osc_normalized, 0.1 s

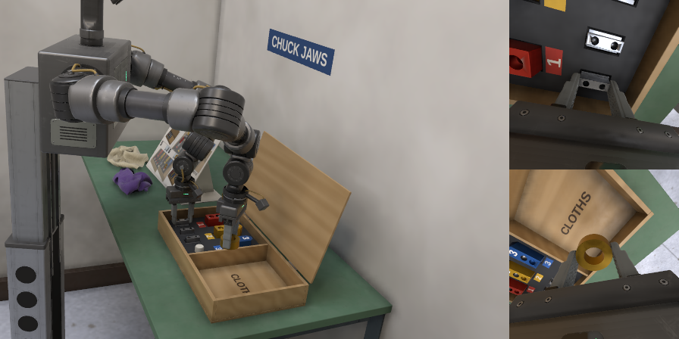R 481 -231 182, 0 0 -100, -31 -95 0, 53. L 333 113 56, 1 0 -100, -93 -36 -1, 45. Base. Camera 389 -1510 880, 10 93 -35, 99 -6 12

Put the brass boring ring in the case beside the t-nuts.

[0.000, 0.000, 0.000, 0.000, 0.000, 0.000, 0.22, -0.002, -0.003, -0.009, 0.000, 0.000, 0.000, 0.35, 0.000, 0.000, 0.000]
